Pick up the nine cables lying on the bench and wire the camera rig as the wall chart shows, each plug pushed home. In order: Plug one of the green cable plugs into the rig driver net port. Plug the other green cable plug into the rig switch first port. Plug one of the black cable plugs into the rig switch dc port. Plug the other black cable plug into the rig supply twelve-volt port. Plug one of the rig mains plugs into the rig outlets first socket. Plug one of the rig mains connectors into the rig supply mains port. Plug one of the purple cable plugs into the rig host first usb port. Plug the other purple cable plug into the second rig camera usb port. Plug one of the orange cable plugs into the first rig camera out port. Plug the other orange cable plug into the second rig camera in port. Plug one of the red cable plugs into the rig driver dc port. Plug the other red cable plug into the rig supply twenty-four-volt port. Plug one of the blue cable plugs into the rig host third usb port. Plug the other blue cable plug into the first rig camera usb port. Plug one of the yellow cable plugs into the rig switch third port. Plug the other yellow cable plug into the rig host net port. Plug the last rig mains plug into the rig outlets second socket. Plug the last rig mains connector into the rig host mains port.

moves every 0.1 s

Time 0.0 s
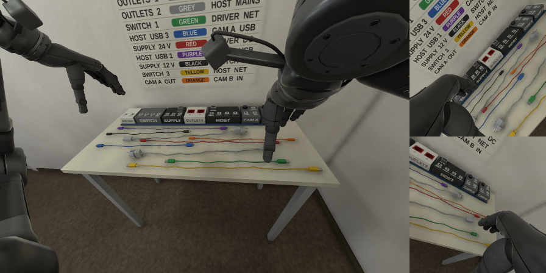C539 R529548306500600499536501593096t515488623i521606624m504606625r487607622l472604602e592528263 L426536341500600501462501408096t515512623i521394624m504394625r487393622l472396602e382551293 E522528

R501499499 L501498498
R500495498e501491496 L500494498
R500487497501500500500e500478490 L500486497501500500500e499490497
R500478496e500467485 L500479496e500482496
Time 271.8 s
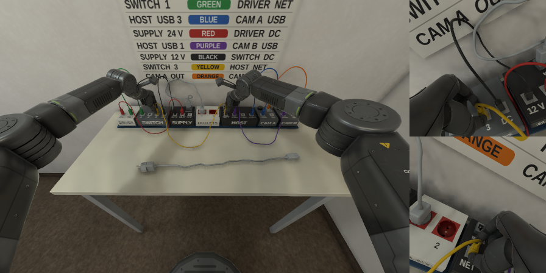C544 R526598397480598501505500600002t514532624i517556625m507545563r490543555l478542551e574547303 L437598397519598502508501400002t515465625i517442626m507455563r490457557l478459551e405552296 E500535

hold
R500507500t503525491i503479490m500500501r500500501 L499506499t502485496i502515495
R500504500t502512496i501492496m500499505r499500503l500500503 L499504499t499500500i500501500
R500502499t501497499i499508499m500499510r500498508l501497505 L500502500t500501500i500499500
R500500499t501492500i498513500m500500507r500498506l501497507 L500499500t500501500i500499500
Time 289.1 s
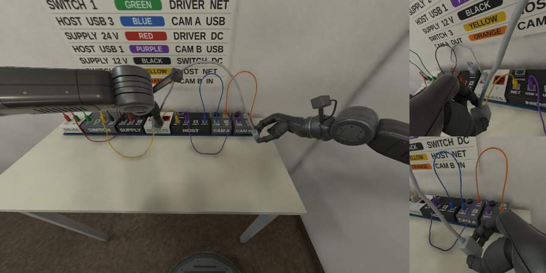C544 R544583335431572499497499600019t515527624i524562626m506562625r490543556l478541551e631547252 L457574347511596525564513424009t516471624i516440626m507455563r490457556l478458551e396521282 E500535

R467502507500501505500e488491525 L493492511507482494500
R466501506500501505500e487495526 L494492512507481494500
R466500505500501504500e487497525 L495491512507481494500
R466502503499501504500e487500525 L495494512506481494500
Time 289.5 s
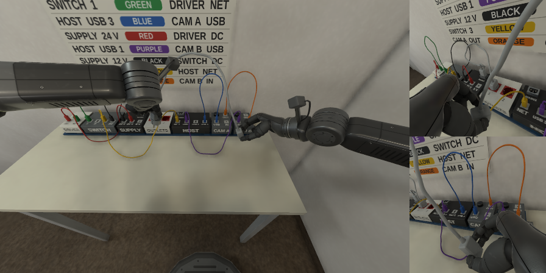C544 R531584338427568499498499600019t515527624i524562626m506562625r490543556l478541551e626545262 L454571352511592536581513443009t516471624i516440626m507455563r490457556l478458551e400521285 E500535

R465498504499501504500 L494490514507481493500
R465500503499501504500t501517495 L493492513507482494500
R465499503500502504500 L493491514507482494500
R465501504500502504500 L493492514507482494500e514499508
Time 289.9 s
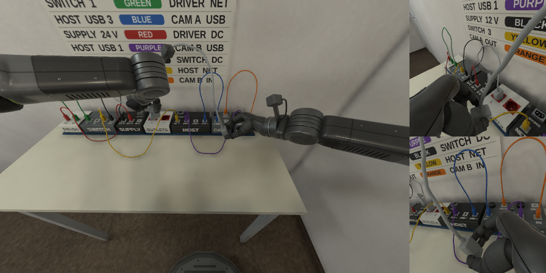C545 R518583339423564499499500600019t515527624i524562626m506562625r490543556l478541551e620545271 L452567358508588547594509466009t516471624i516440626m507455563r490457556l478458551e404521287 E500535

R466501505500501505500 L493493515507481494500
R467500505499501505500 L494493515507481494500
R467501504499501504500 L495495517506483494500
R467501504500501503500 L496497522505486495500
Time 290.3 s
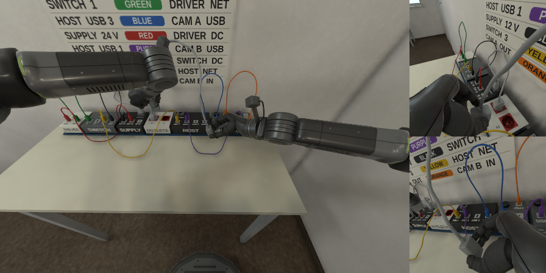C544 R505584342419559500501502600019t515528624i524562626m506562625r490543556l478541551e612550280 L449566365503583556600503491009t516471624i516440626m507455563r490457556l478458551e410522291 E500535

R467503505500501503500e477511522 L497501530504490497500
R468505505500501503500e477511520 L498504538e524508512
R469506505500501503500 L500505542
R473505504 L500506538
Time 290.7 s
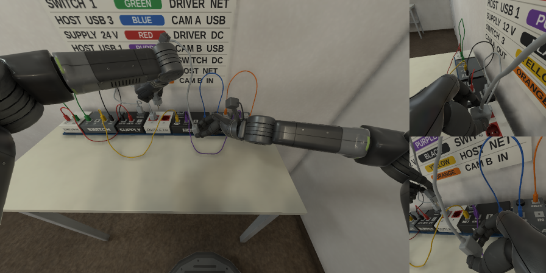C544 R492586344417556500502502600019t515528624i524562626m506562625r490543556l478541551e603554288 L448567379500581559600500500009t516471624i516440626m507455563r490457556l478458551e418525295 E500535

R480503504500500502500 L501511529
R488500502500500501500 L501515517
R495499500 L502517507
R499499498 L501519501
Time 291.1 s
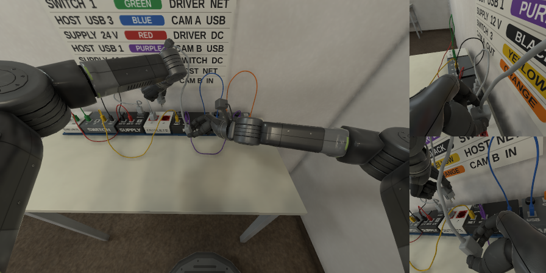C545 R487587345416555501502502600019t515528624i524562626m506562625r490543556l478541551e599557291 L449573387500581559600500500009t516471624i516440626m507455563r490457556l478458551e424530299 E500535

L501519499
L501521499e502509503
L501521499
L500520499
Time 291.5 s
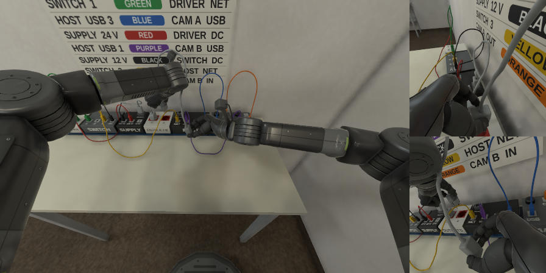C544 R486587345416554501502502600019t515528624i523562626m506562625r490543556l478541551e599557291 L449581387500581559600500500009t516471624i516440626m507455563r490457556l478458551e424534300 E500535

L499518499
Rt500516495 L499514499
L499509500
L499505499
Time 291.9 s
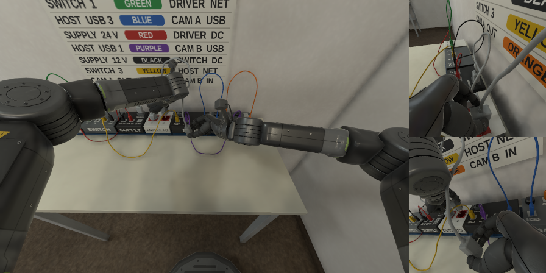C545 R487587345416555501502502600019t515527624i523562625m506562625r490543556l478541551e599557291 L449587388500581559600500500009t516471624i516440626m507455563r490457556l478458551e424537300 E500535

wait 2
L500498499
hold
Lt504477492
hold
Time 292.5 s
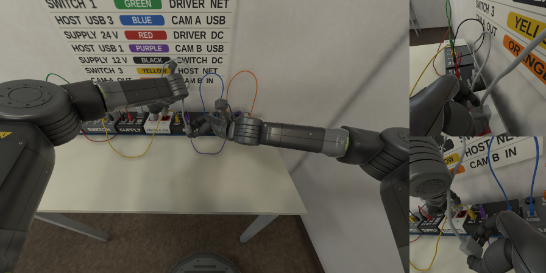C544 R487587345416555501502502600019t514527624i523562625m506562625r490543556l478541551e599557291 L449588388500581559600500500009t516471624i516440626m507455563r490457556l478458551e424537301 E500535

L501498499
R501499499
L501498498
Rt501519494m500492496
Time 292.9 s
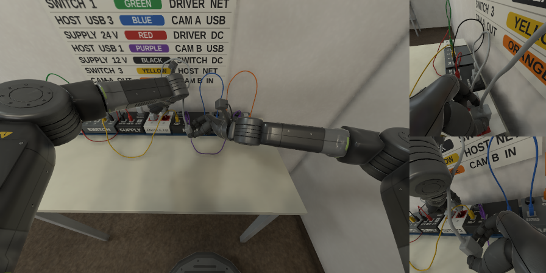C544 R487587345416555501502502600019t514527624i523562625m506562625r490543556l478541551e599557291 L449588388500581559600500500009t517471624i516440626m507455563r490457556l478458551e424537301 E500535

Rt501517496i499492498m500493497
hold
L499499499501499501500
L498499498502499503500
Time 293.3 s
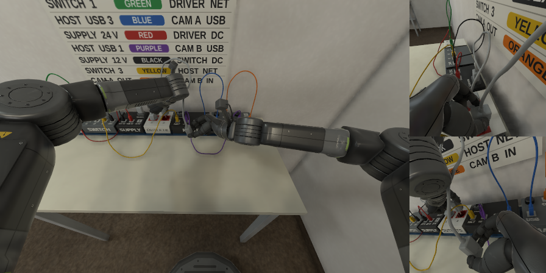C544 R487587345416555501502502600019t515528624i524562626m506562625r490543556l478541551e599557291 L449588388499581559600501500009t517471624i516440626m507455563r490457556l478458551e424537301 E500535

L498500497502499504500
L498501497502499504500
hold
hold
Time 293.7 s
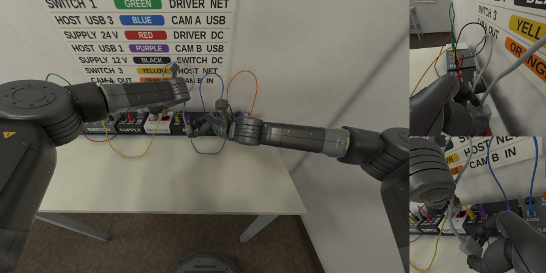C544 R487587345416555501502502600019t515528625i524562626m506562625r490543556l478541551e599557291 L448588387495579561600505501009t517471624i516440626m507455563r490457556l478458551e424538301 E500535

L500499498
Lt502478493
hold
hold
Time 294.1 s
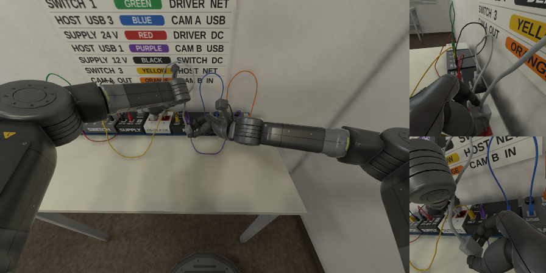C544 R487587345416554501502502600019t515528625i524562626m506562625r490543556l478541551e599557291 L448588387495579561600505501009t516471624i516440626m507455563r490457556l478458551e424538301 E500535

L499499499500502501500
L499500499501504501500
L499501499501504500500
L499503499501503500500
